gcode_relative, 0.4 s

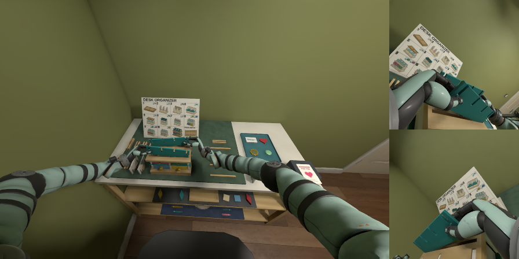R 560 75 1003, 4 100 0, 100 -4 3, 1, tips 13 32 104, 19 45 105, 3 46 105. L 490 248 1006, 3 -100 1, -100 -3 -1, 0, tips 13 -32 104, 17 -45 106, 4 -46 105. Base. Camera 82 5 1544, 73 3 -68, 4 -100 0

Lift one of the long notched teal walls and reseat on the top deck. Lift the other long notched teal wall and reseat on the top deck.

T1 G91 G1 X-0.1 Y0.3 Z-3.2 A0.0 B0.5 C0.0 S0.0
T2 G91 G1 X0.8 Y0.1 Z-4.8 A0.0 B0.0 C0.0 S0.0
